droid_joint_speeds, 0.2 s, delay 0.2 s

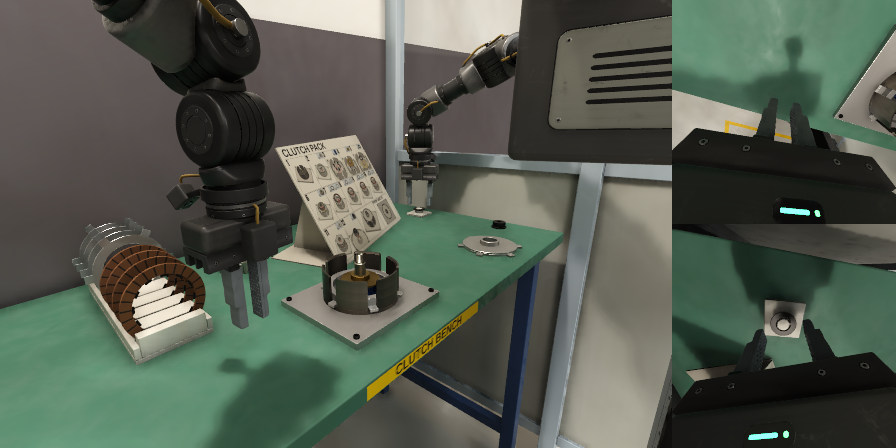R joints 88 56 -120 69 -60 10 6, 512 -567 46, 0 0 -100, -98 -17 0, 52. L joints 101 40 -126 133 -62 -12 -10, 376 279 112, 0 0 -100, -11 -99 0, 19. Torso joints 831. Base. Camera 71 524 328, 56 -78 -29, -82 -57 -4

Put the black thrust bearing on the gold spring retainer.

[0.00, -0.03, -0.12, 0.00, 0.12, 0.04, 0.06, 0.53, 0.00, 0.01, 0.00, 0.01, 0.00, -0.01, 0.01, 0.83, -0.001, 0.000, 0.000, 0.00]
